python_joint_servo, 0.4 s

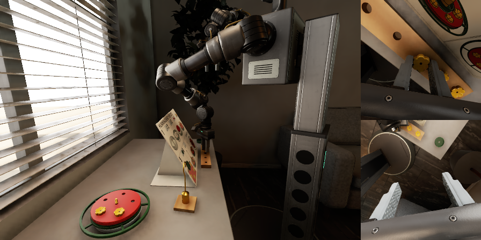R joints 131 -2 -98 107 -67 36 122, 388 27 496, 0 0 -100, 99 -15 0, 70. L joints 71 21 -125 114 -56 -32 68, 330 179 47, 0 0 -100, 94 -35 0, 27. Torso joints 794. Base. Camera -202 927 410, 68 -70 -20, -72 -69 -3
right.servo_j([2.281, -0.033, -1.716, 1.867, -1.175, 0.627, 2.129])
right.gripper.move(0.070)
left.servo_j([1.242, 0.374, -2.187, 1.986, -0.984, -0.566, 1.181])
left.gripper.move(0.027)
torso.move(0.794)
base.move(0.000, 0.000, 0.000)

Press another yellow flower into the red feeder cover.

right.servo_j([2.281, -0.035, -1.717, 1.866, -1.175, 0.627, 2.129])
left.servo_j([1.467, 0.416, -2.141, 2.192, -1.105, -0.423, 1.346])
left.gripper.move(0.000)
